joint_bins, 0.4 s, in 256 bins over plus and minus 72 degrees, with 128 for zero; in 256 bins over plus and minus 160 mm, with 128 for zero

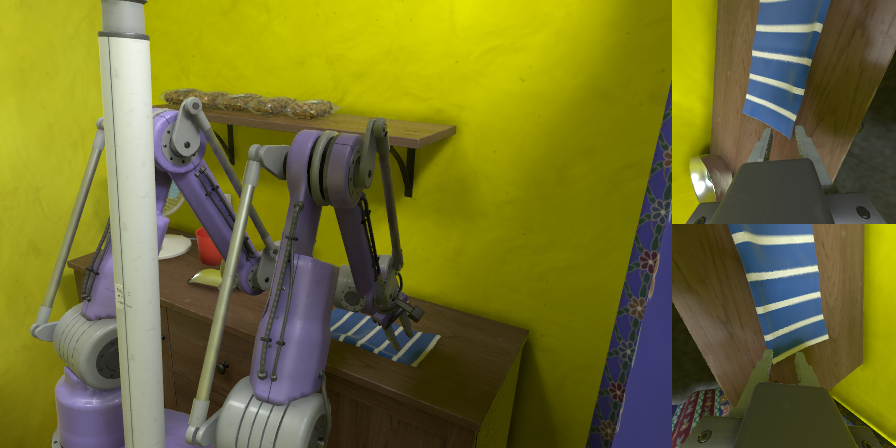R joints -11 24 142 -13 59 -55, 516 -111 866, 48 -8 -87, 82 -32 48, 32. L joints -10 22 148 -10 52 -58, 500 113 866, 56 2 -83, -78 -32 -54, 33. Torso joints 327. Camera -427 -512 1508, 80 50 -34, 53 -85 2

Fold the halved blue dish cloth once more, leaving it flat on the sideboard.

120 147 100 127 153 196 113 116 131 121 116 134 207 121 128
